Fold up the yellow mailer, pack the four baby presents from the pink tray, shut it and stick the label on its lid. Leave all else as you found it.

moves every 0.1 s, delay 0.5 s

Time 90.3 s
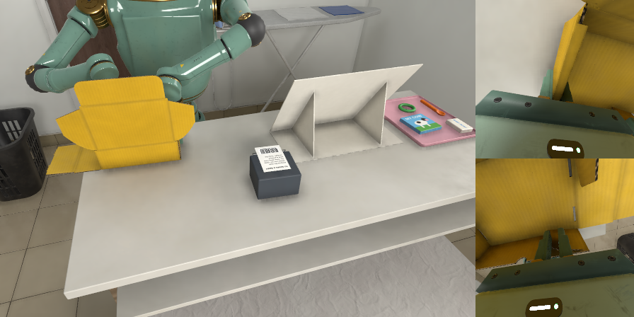C538 R400642472501600499402501482014e335607498 L449651468500600501402500480009e510567492

R493486485500500500540
R490481486500500498540
R488480490500500495516
R484480492499500493500e484495508
R481482493499500493500e482498512
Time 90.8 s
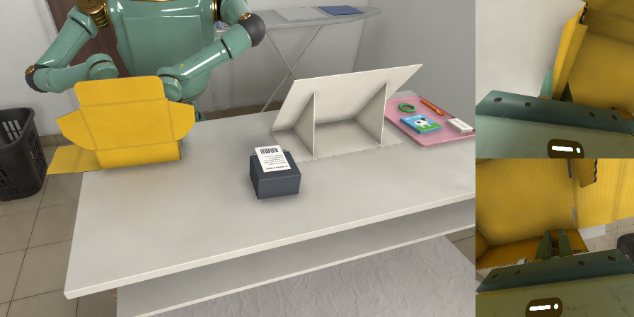C538 R399641471501600499402501482026e335606497 L449651468500600501402500480009e510567492

R479490493500501491500
R478497492500501490500
R475500491499501489500
R474499490499501488500
R471499490499501487500e485509526
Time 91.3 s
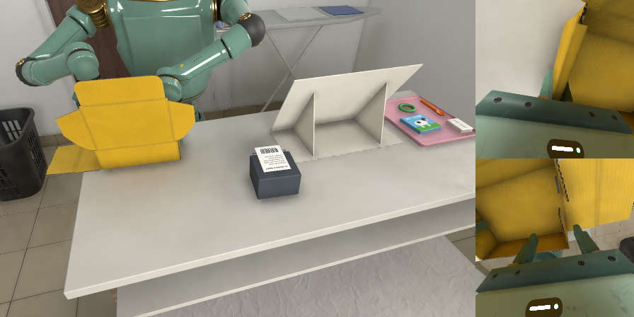C538 R391631465511599498402510482070e328601499 L449651468500600501402500480009e510567492

R470500491500501487500e487509526
R468501491500501487500
R466501490499501486500
R462505489499502486500e492506520
R458509488500502486500e496507516
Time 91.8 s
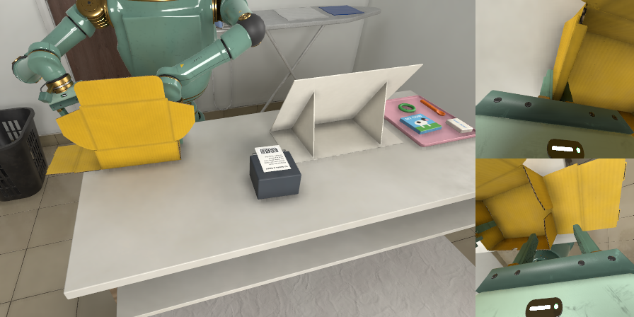C538 R377629461533594496407532483070e317605513 L449651468500600501402500480009e510567492

R458514488500502486500e500508510
R460519489500502487500e504508505
R467523491500502487500e507508500
R475525493501502488500e509509496
R484528494501502490500
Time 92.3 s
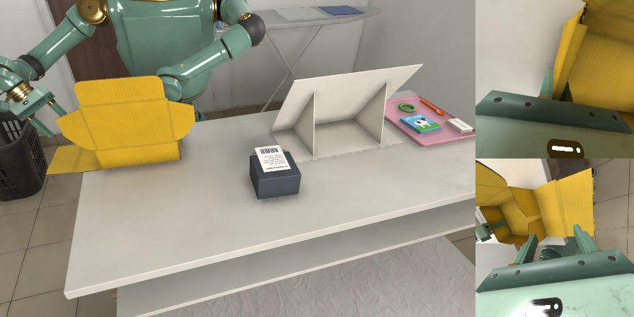C538 R357631455557582494418556485070e312608524 L449651468500600501402500480009e510567492

R492530495500502491500
R496532496500501493500
R499534497501501494500
R501533498501501495500
R503530498500501496500
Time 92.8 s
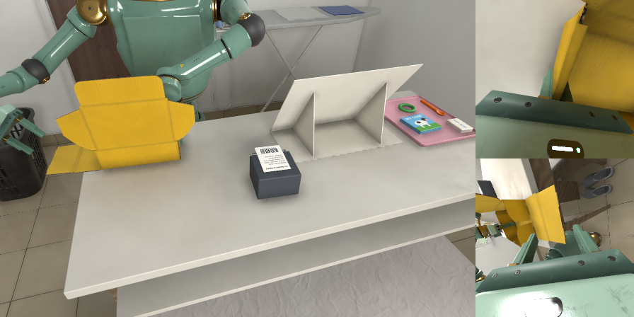C538 R340643451576565492434575488070e316612524 L449651468500600501402500480009e510567492

R509525499
R515522501
R519518500
R519512499
R511501499
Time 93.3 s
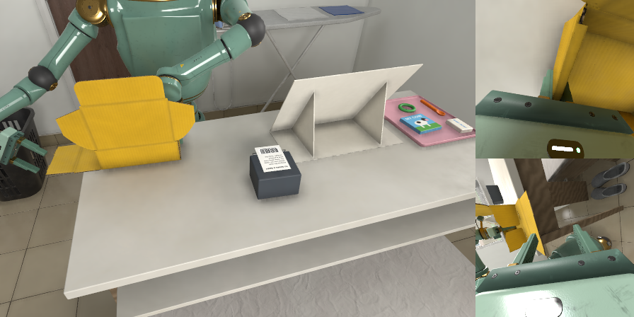C538 R339659450583555490444582490070e322616520 L449651468500600501402500480009e510567492

R503492499
R500484500501499500500
R500478500
R501477500e494497504
R502479500501499500500e496498503
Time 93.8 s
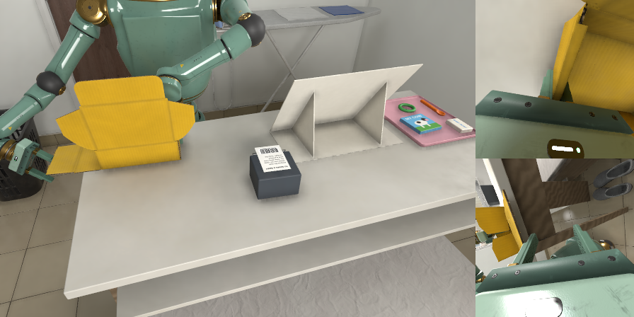C538 R347668450583555490444582490070e328621520 L449651468500600501402500480009e510567492

R501488499
R500496499
R500499499
hold
R500499499
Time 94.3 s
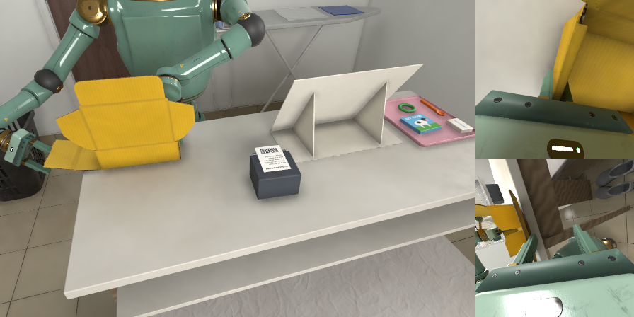C538 R348657450583556492444582490070e324620522 L449651468500600501402500480009e510567492

R501494499
R502489500
R504487500
R506486500
R507486500501499499500
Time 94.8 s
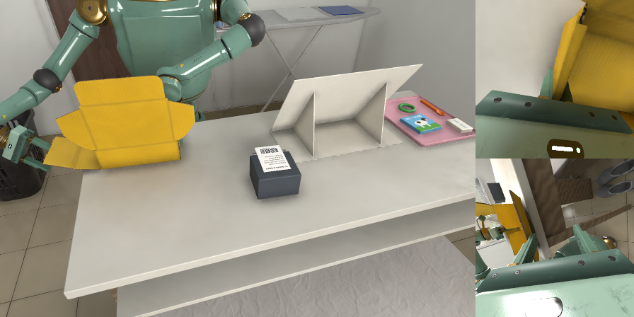C538 R348655450583555492444582490070e324619522 L449651467500600501402500480009e510567492

R507486500
R507486500501499500500
R508485500
R509484500
R510485501500499499500
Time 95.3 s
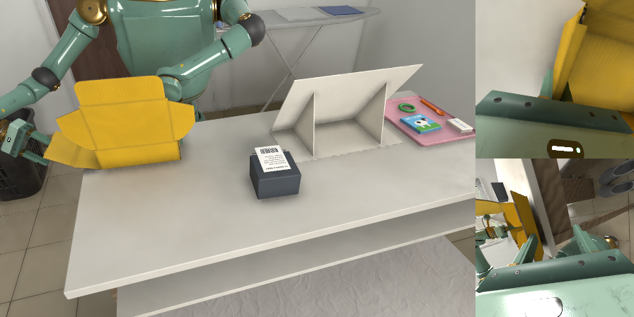C538 R350648451583555493444582490070e321618523 L449651467499600501402500480009e510567492

R513485502
R516486502501499500500
R517486502
R518486502e502502500
R519487503e504503499
